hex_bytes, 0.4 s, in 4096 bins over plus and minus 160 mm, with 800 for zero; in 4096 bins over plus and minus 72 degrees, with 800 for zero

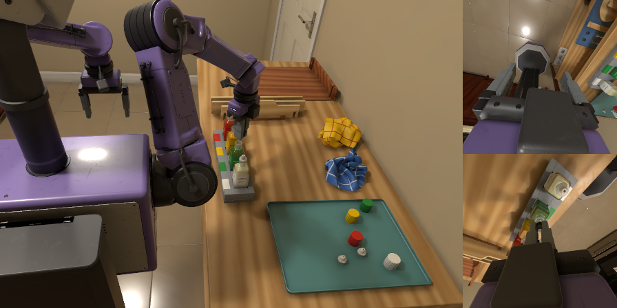R 79 613 818, 0 100 0, -63 0 -78, 11. L -308 552 795, 0 100 0, 98 0 18, 94. Base. Camera 801, 5 65 76, 100 -8 0

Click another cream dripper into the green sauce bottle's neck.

7F7803814800800800FFC800800800800800800000800800800
